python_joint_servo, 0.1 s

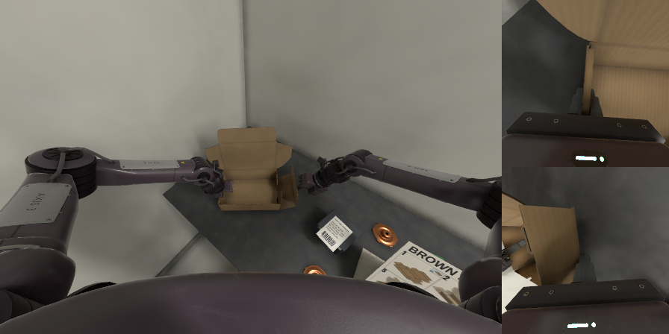R joints 70 58 -101 91 -41 10 -55, 489 -202 61, 11 49 -86, -3 -87 -50, 0. L joints 75 34 -114 92 -41 -32 -40, 522 125 23, 40 -4 -91, -1 -100 3, 9. Torso joints 860. Base. Head 0 53. Camera 129 -3 713, 60 0 -80, 0 -100 0
right.servo_j([1.221, 1.006, -1.760, 1.597, -0.713, 0.179, -0.954])
right.gripper.move(0.000)
left.servo_j([1.306, 0.586, -1.983, 1.607, -0.714, -0.558, -0.698])
left.gripper.move(0.009)
torso.move(0.860)
base.move(0.000, 0.000, 0.000)
head.move(0.000, 0.921)

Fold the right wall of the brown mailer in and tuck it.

right.servo_j([1.192, 1.010, -1.733, 1.640, -0.642, 0.182, -0.931])
right.gripper.move(0.001)
left.servo_j([1.288, 0.528, -1.981, 1.582, -0.753, -0.616, -0.654])
left.gripper.move(0.000)
